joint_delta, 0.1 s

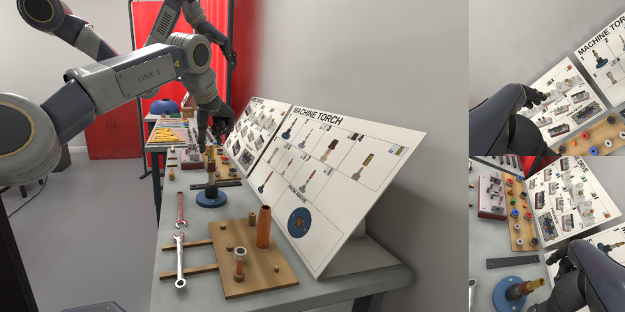R joints 26 39 -56 91 44 -76 -15, 511 -38 172, 0 0 -100, 62 78 0, 48, tips 15 3 126, 15 89 127, 6 44 73, -10 40 65, -21 39 59. L joints 4 57 -3 95 4 -115 1, 559 206 382, 0 0 -100, -100 0 0, 96, tips 15 12 123, 21 -106 124, 4 -106 125, -13 -107 122, -28 -104 102. Torso joints 754. Base. Camera 432 -605 328, 23 92 -32, 97 -23 4

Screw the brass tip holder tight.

R500497499497498504498506t500497499i500503499m500500501r500500501l500500501 B500500500
